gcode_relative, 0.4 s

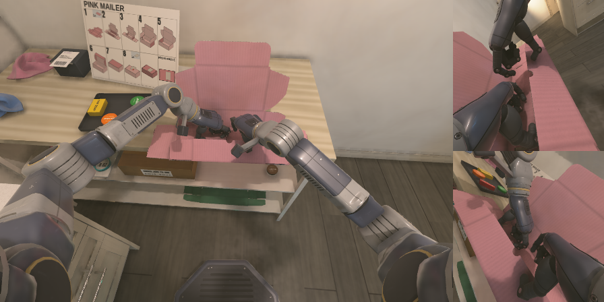R 531 -42 48, 21 11 -97, 86 45 24, 33, tips 16 14 109, 15 80 111, 6 43 74, -10 40 66, -22 39 60. L 563 50 2, 1 -1 -100, -19 98 -1, 33, tips 15 -14 109, 15 -80 110, 6 -44 74, -10 -40 66, -21 -39 60. Base. Head 0 55. Camera 102 0 596, 57 0 -82, 0 -100 0

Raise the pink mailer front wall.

T1 G91 G1 X0.5 Y0.2 Z-0.1 A0.0 B0.0 C0.0 S31.8
T1 M100 (thumb) -1.0 -1.3 1.5
T2 G91 G1 X0.0 Y0.0 Z0.0 A0.0 B0.0 C0.0 S37.2
T2 M100 (thumb) 0.5 1.7 -0.5
T2 M100 (index) -0.1 -1.7 0.2
